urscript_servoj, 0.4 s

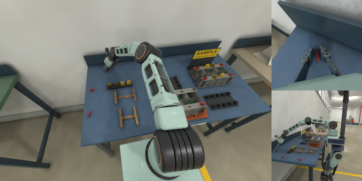R joints 6 80 37 53 -28 25 -24, 797 220 26, 43 37 -82, 65 -76 0, 27. Torso joints 402. Base. Camera -8 121 729, 58 -12 -81, -20 -98 0
servoj([0.0965, 1.3898, 0.6501, 0.9228, -0.4940, 0.4447, -0.4179])
rq_move(205)
set_torso([0.402])
set_base([0.000, 0.000, 0.0000])

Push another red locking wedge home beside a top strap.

servoj([0.0955, 1.3830, 0.6407, 0.9348, -0.4931, 0.4351, -0.4029])
rq_move(255)
